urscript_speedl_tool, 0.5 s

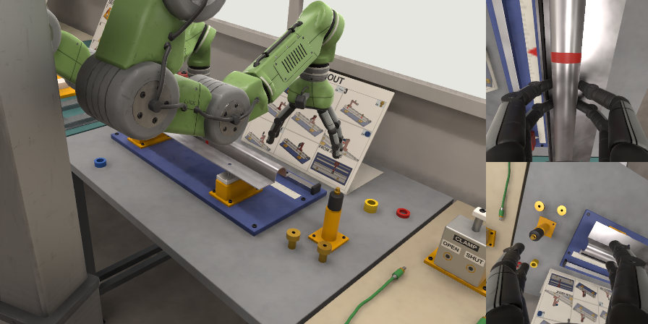R 158 458 917, 0 100 0, -93 0 37, 126, tips 18 -74 147, 18 74 147, -18 74 147, -18 -74 147. L -97 561 1181, 0 100 0, -72 0 -69, 33, tips 18 22 146, 18 -28 146, -18 -28 146, -18 22 146. Base. Camera 693, 2 49 87, 100 -5 0

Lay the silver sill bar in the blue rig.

speedl(in_tool([-0.001, 0.000, 0.001, 0.00, 0.00, 0.00]), a=5) # right
rq_move(0) # right
set_thumb([0.000, 0.000, 0.000]) # right
set_index([0.000, 0.000, 0.000]) # right
set_middle([0.000, 0.000, 0.000]) # right
set_ring([0.000, 0.000, 0.000]) # right
speedl(in_tool([0.003, 0.007, 0.023, -0.02, 0.01, 0.00]), a=5) # left
rq_move(217) # left
set_thumb([0.000, 0.000, 0.000]) # left
set_index([0.000, 0.000, 0.000]) # left
set_middle([0.000, 0.000, 0.000]) # left
set_ring([0.000, 0.000, 0.000]) # left
set_base([0.000, 0.000, 0.000])
